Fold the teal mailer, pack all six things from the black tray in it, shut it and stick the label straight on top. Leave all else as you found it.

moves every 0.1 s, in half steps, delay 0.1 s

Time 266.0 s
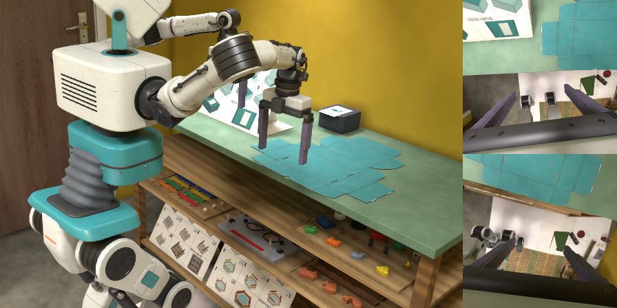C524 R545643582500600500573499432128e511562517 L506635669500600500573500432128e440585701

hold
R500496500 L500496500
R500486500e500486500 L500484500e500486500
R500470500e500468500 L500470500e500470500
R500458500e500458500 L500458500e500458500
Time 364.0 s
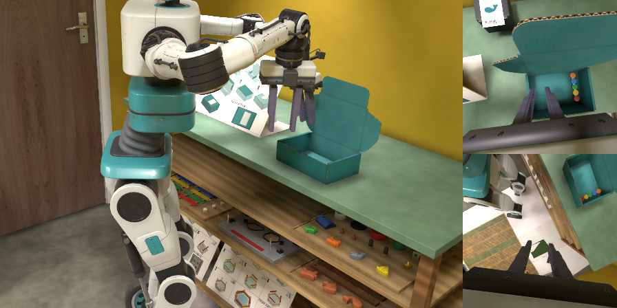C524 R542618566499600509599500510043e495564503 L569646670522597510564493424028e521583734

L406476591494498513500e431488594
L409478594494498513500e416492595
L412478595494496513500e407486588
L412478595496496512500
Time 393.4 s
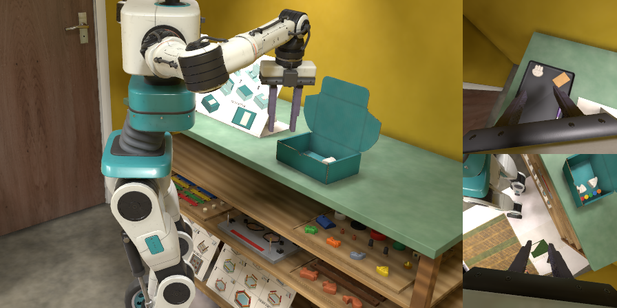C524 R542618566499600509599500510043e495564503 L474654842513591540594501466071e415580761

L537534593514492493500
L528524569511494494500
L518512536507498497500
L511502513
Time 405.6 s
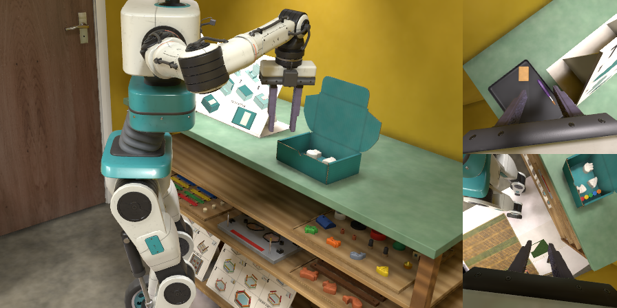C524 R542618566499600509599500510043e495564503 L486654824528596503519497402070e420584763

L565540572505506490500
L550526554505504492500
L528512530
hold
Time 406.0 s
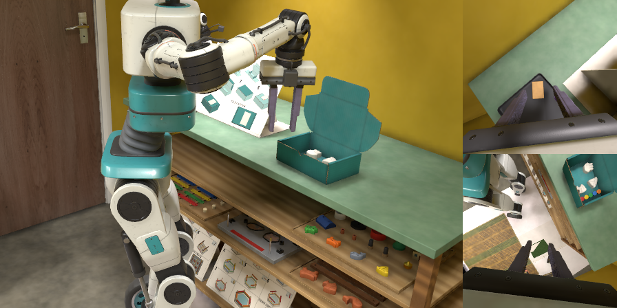C524 R542618566499600509599500510043e495564503 L495660835534594504516499401070e434583769

L503498503
hold
L503504501500500500494
L503528501
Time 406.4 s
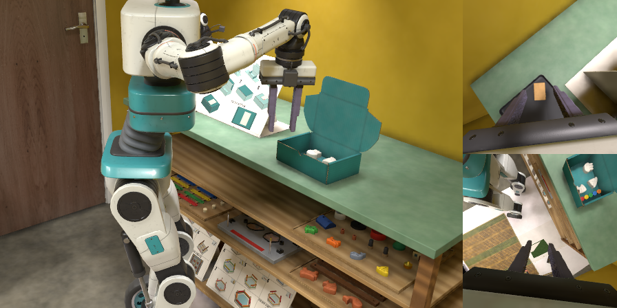C524 R542618566499600509599500510043e495564503 L496660836534594505516499401070e436582769

L501550502
L501558502500500500493
L498556501
L498548501
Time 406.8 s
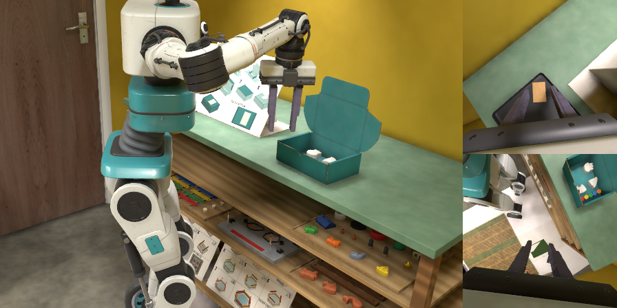C524 R542618566499600509599500510043e495564503 L496671836534594504516499401056e440582770

L498538501
L498522501
hold
hold
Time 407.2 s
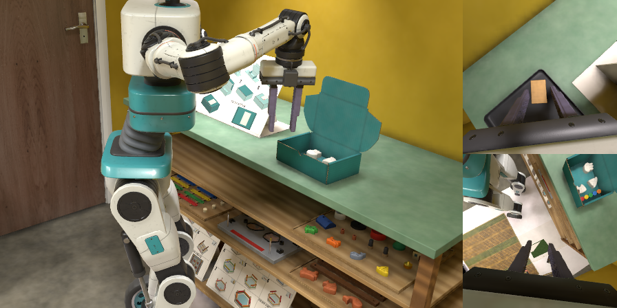C524 R542618566499600509599500510043e495564503 L495677836534594505516499401056e448579771

L500500500500500500494
hold
hold
hold
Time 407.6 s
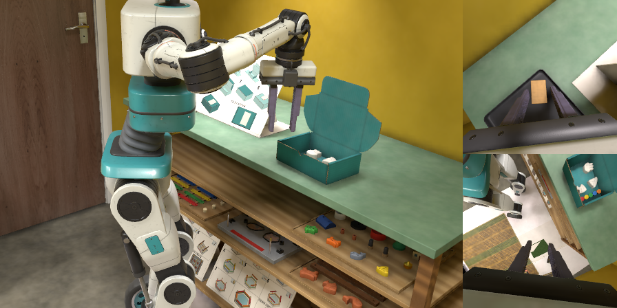C524 R542618566499600509599500510043e495564503 L495677836534594505516499401051e448579771

L502500499500500500494
hold
L500500500500500500494
hold
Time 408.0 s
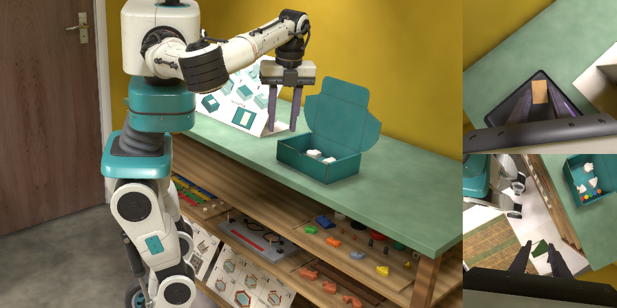C524 R542618566499600509599500510043e495564503 L496677836534594505516499401040e448579771

L500500500500500500494
hold
L500496500500500500494
L501474497
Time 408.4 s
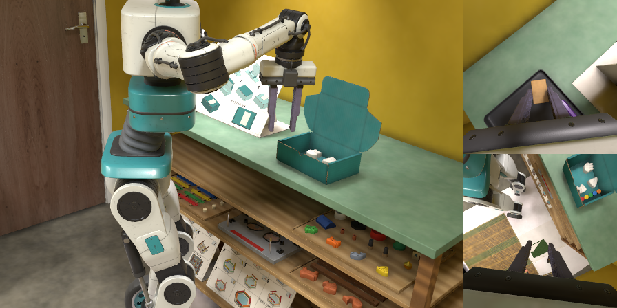C524 R542618566499600509599500510043e495564503 L496677836534594505516499401039e448579771

L503448497
L501430502
L499430503
L498458501
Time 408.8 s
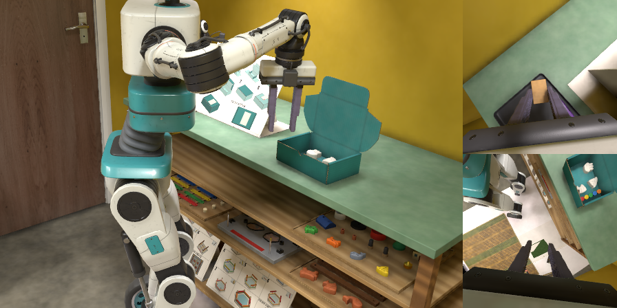C524 R542618566499600509599500510043e495564503 L496666836534594505516500401039e440580770

L498486501
hold
L502500499
L496498495
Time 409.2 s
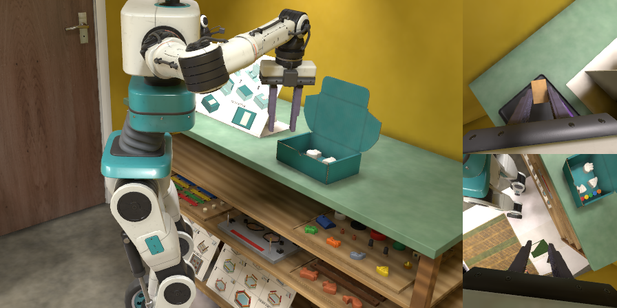C524 R542618566499600509599500510043e495564503 L496662837534594505516499401039e437580770

L468480484500498504500
L435458469498494507500
L416442457497492510500
L409436444495492510500
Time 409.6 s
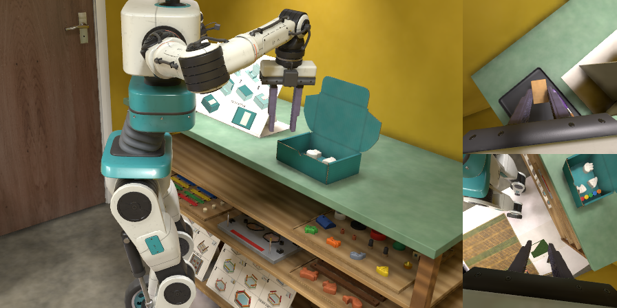C524 R542618566499600509599500510043e495564503 L484654831529595506520500402039e423579765

L416438425493492511500
L426444406493492511500
L443450393494494513500
L459456385492494514500
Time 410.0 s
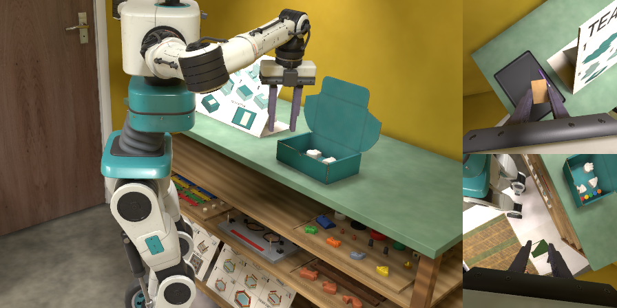C524 R542618566499600509599500510043e495564503 L469642815522597506525500403039e407575756

L483462380492492512500
L506466380492490512500
L535472382492492512500
L560478388492492512500
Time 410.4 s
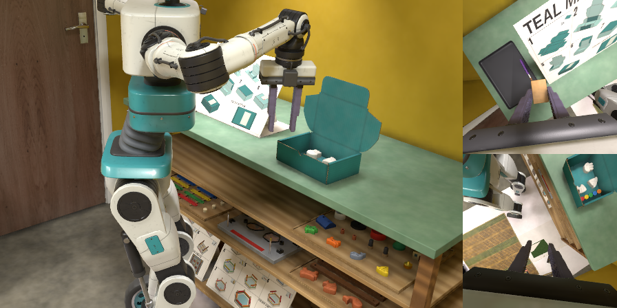C524 R542618565499600509599500510043e496564503 L468633787511599504533500405039e397566745

L576486395492492512500
L582492399492492512500e564490557
L584492400492492512500e578506567
L584492400493492511500
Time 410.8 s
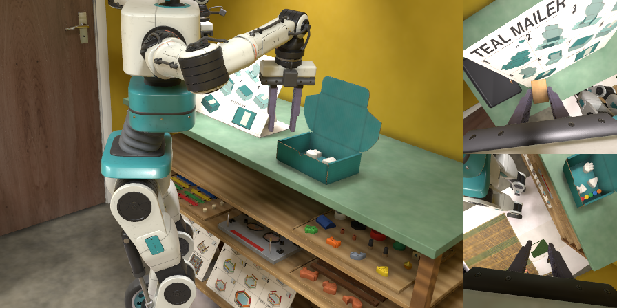C524 R542618566499600509599500510043e495564503 L483630767503600501538500408039e405563752

L582494401493492511500
L581498401495492508500
L581504403499492503500
L582508405503494497500
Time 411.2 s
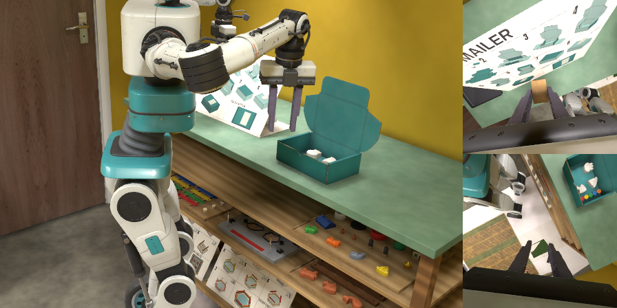C524 R542618566499600509599500510043e495564503 L503629743495600499544501410039e435569769

L581512403505494492500
L582516401507492489500
L581520403507494489500e644548491
L581522408507494489500e643542472
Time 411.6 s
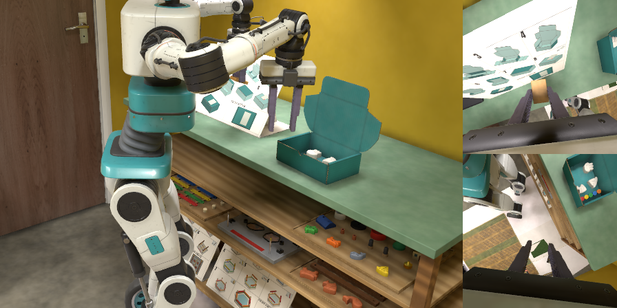C524 R542618566499600508599500510043e496564503 L521633722501600504548503413039e467579771

L581522410508494488500e641540456
L582524405508494488500e635534443
L582526401507494489500e626512431
L581528401507494489500e616490422
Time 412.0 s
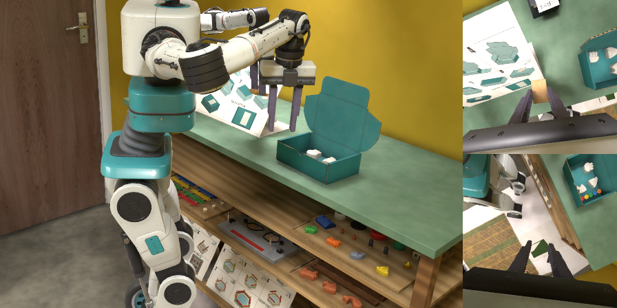C524 R542618566500600508599500510043e496564503 L537637704507599510552505415039e490586763

L578530405508494486500e601494417
L574532406508494486500e588510409
L569538404508494488500e579516402
L563546401508494488500
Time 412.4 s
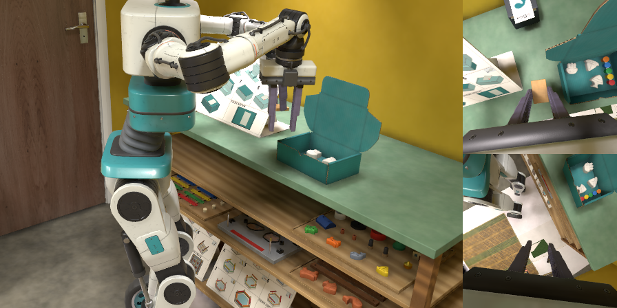C524 R542618566499600508599500510043e496564503 L553644683514597518557506418039e514586744

L560548403507496489500
L555546407507496489500
L545538426505496490500
L531528446504498492500
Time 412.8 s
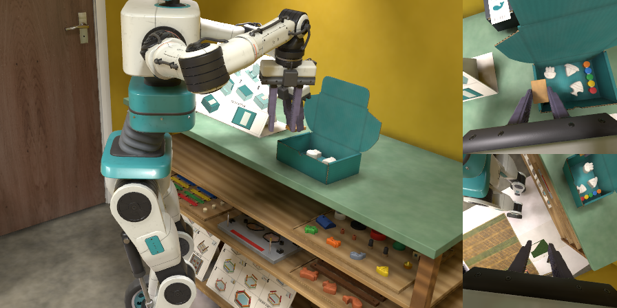C524 R542618566499600508599500510043e496564503 L566654663520595525561508421039e527590720

L515516473500500496500
L505506492
hold
hold
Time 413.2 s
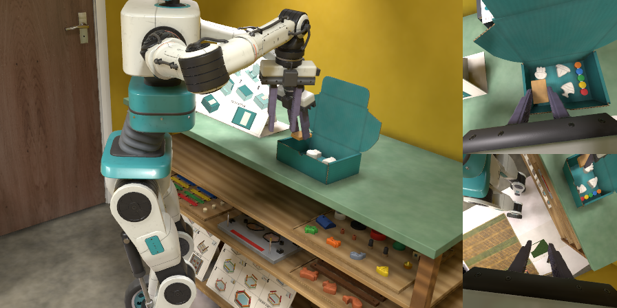C524 R542618566499600509599500510043e495564503 L569657657523594526562506422039e529592711

L502532499500500500490
L503564497e496522491
L501580497
L502576499
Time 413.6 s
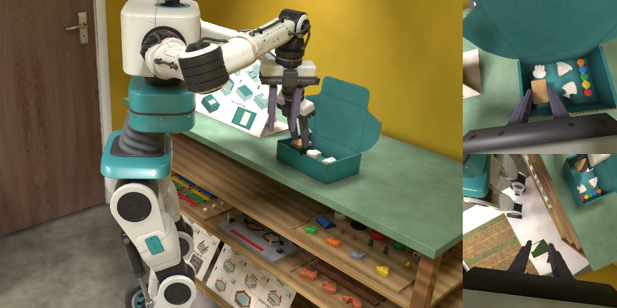C524 R542618566499600509599500510043e495564503 L569668657523594526562507422039e528597709

L500560500
L501536497500500500514
L501516497500500500508
hold
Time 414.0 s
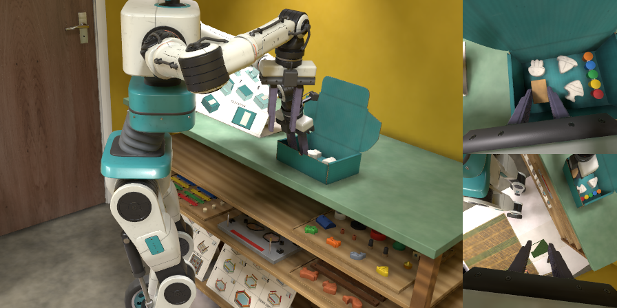C524 R542618566499600509599500510043e495564503 L569677656523594526562507422039e527601708

hold
hold
hold
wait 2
L498470501
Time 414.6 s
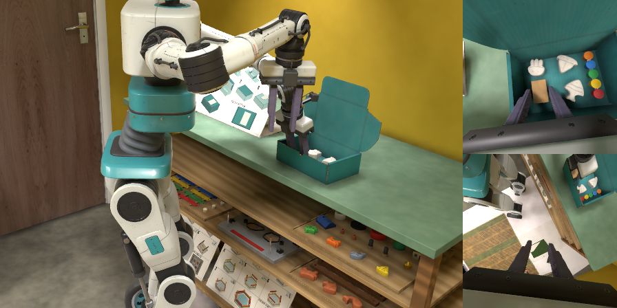C524 R542618566499600509599500510043e495564503 L569677657523594526562507422047e527601708

L498434501
L499404503e512450515
L493392511498500501500
L476406545495500504500
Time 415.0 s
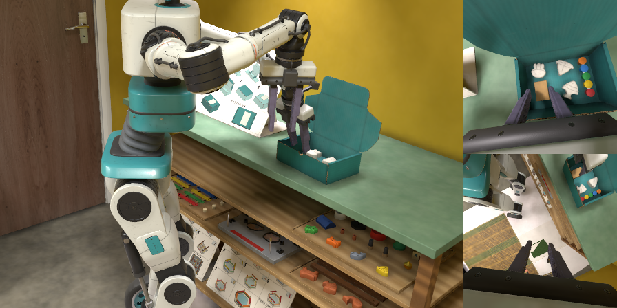C524 R542618566499600509599500510043e495564503 L569661657523594526562506422047e528592712

L458432582493500509500e477458594
L446450601491498510500e461450617
L437458605491498510500e445460617
L432466603492500512500
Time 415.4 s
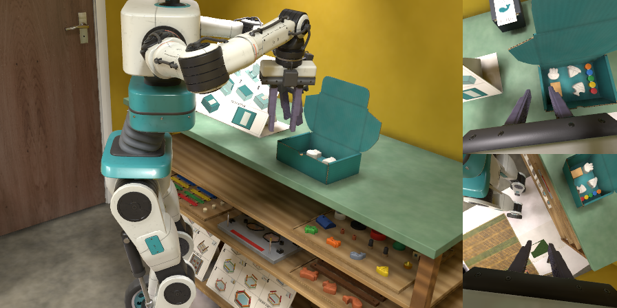C524 R542618566499600509599500510043e495564503 L561648672520596521562504421047e523585729

L430468599492500512500
L424472599490498512500
L421474598490498512500
L419476597492498512500
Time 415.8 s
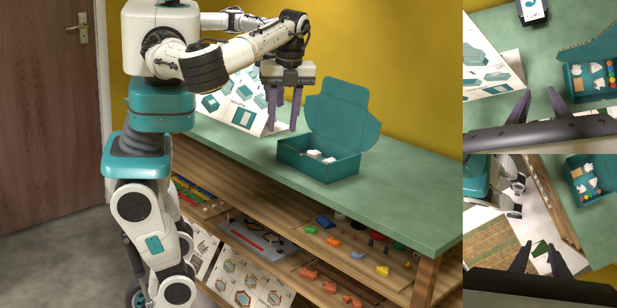C524 R542618566499600509599500510043e495564503 L546640694513598513562503421047e506581753

L421476596492500512500
L421474596492500512500
L419472597492498512500
L416476595490498512500
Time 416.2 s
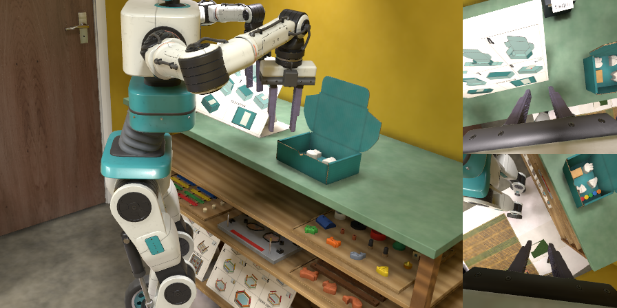C524 R542618566499600509599500510043e495564503 L529634715506600506562501421047e478578768

L417482597490500512500
L415488598492500512500
L415490598493498509500
L417494597498498501500
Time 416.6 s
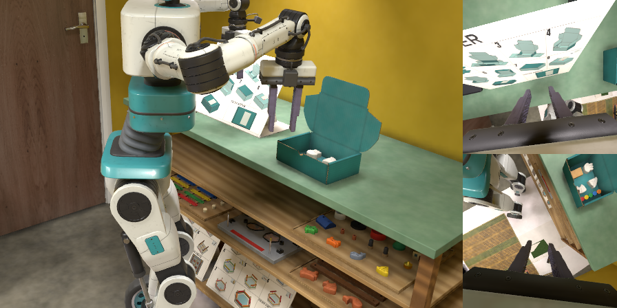C524 R542618566499600509599500510043e495564503 L511630735498600498562500421047e446573771

L419498599508500493500e364490455
L419500599514500486500e368496438
L422502600515500484500e376500427
L419508599515500484500e388508418
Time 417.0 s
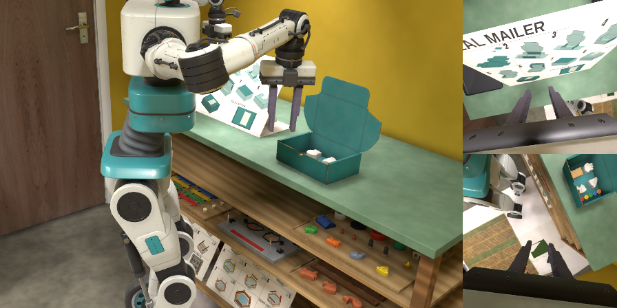C524 R542618566499600509599500510043e495564503 L493629757503600501562499422047e416571761

L419514597515500484500e404516414
L421520598517500483500e420524417
Re500496500 L429524595517500483500e441532428
L454526571512500487500
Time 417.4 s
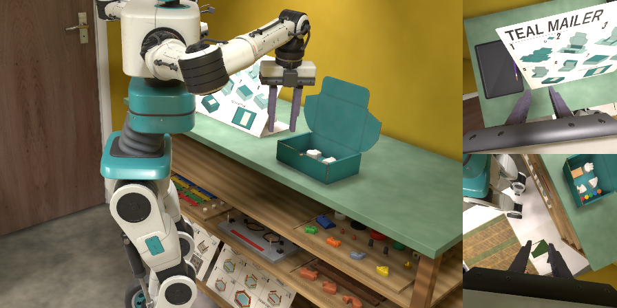C524 R542618566499600509599500510043e495564503 L473633781518597513562499422047e391576739

L480524544510500492500
L492522531509500495500
L492520529506498493500
L492520529506498493500e495496491
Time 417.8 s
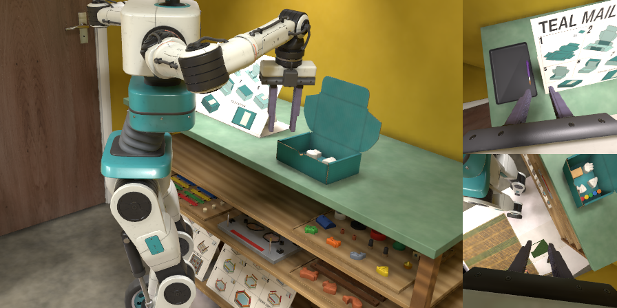C524 R542618566499600509599500510043e495564503 L469638790525595519562500421047e389579736

L493522528506500493500e499440496
L496534534507500491500e505412502
L503566548511500485500e507454508
L511586552513500482500e511506517
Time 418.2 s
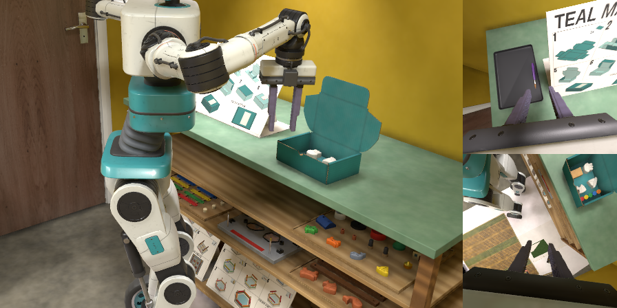C524 R542618566499600509599500510043e495564503 L467643797530593523562499422047e389569735

L517576541511500485500e515508524
L515552524509500490500e518496525
L508524510
hold
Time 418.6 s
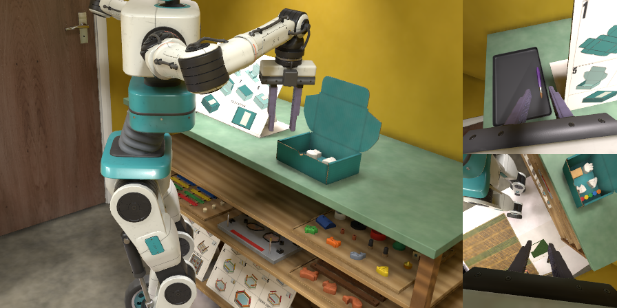C524 R542618566499600509599500510043e495564503 L470659806539587530562499422047e392569740

hold
L502500499
hold
L497512497500498500477e503494503
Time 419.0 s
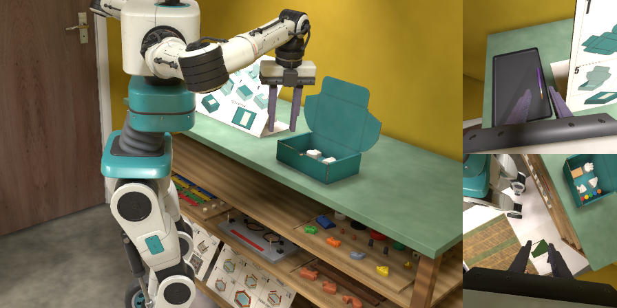C524 R542618566499600509599500510043e495564503 L470660806540587531562499422047e392569740

L484540491500496500500e510480509
L479558489500496500500e518476519
L482558492500496500500e525482527
L489550498e526490529
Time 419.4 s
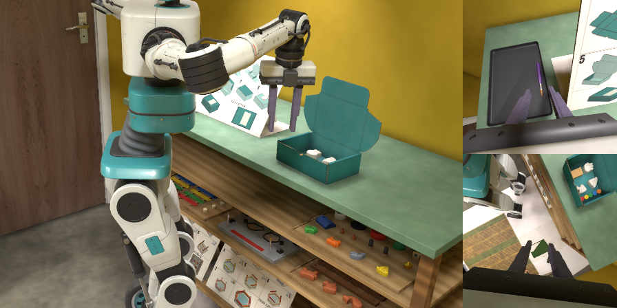C524 R542618566499600509599500510043e495564503 L467667805539587531564499423047e395566742

L496544501e526500529
L504534505e522506524
L513518512e518508519
L517504517e515510516
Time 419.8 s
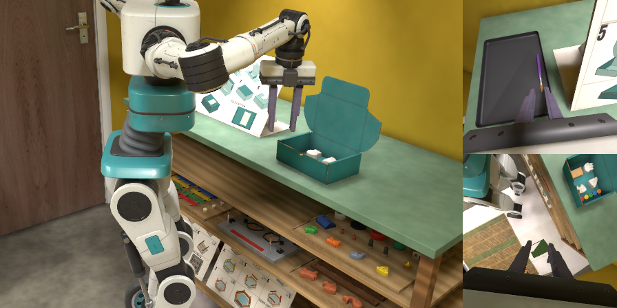C524 R542618566499600509599500510043e495564503 L467677805539587532564499424024e400565748

L520498518
L520500518
L520500520
L517500517
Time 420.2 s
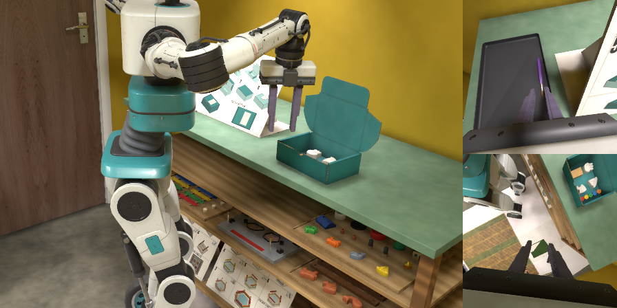C524 R542618566499600509599500510043e495564503 L471677808538587532565499424024e403567752

hold
hold
hold
L500500500500500500494
